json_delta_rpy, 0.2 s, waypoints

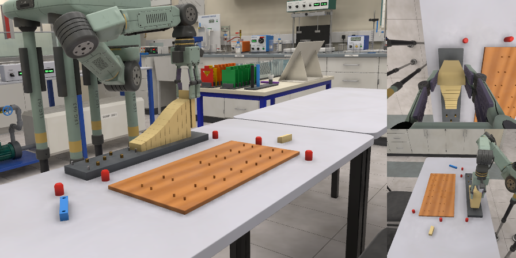R 472 61 916, 0 0 -100, 100 -2 0, 53. Base. Camera 1323 -924 1081, -63 75 -22, 77 64 -4

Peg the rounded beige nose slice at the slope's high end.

{"arm": {"position": {"x": 1.2, "y": -4.1, "z": -1.6}, "rotation": {"roll": -0.5, "pitch": 0.5, "yaw": 0.0}, "grip": 0.33}}
